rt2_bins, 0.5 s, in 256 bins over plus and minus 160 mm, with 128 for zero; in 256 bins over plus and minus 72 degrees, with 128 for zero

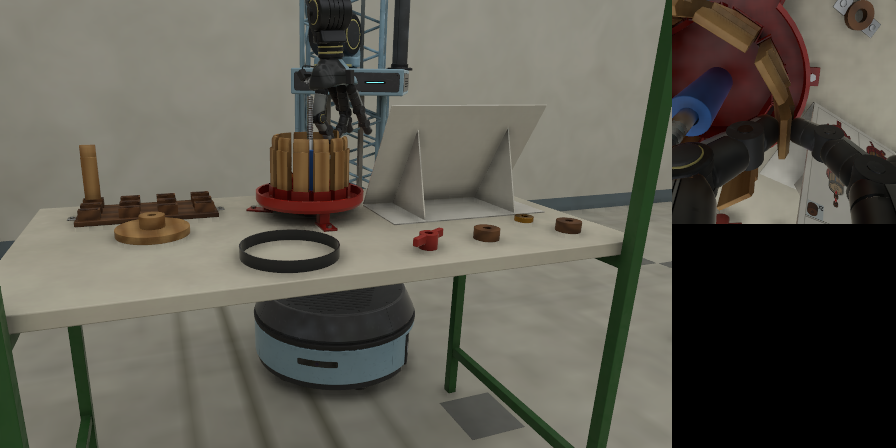R 539 89 930, -8 3 -100, -87 49 8, 4, tips 0 -15 175, 30 100 174, 0 12 177, -30 102 174. Base. Camera 1792 330 1063, -95 -17 -28, -19 98 2

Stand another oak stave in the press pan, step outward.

0 128 128 124 128 128 128 255 128 126 129 128 128 128 128 131 129 128 127 129 128 128 128
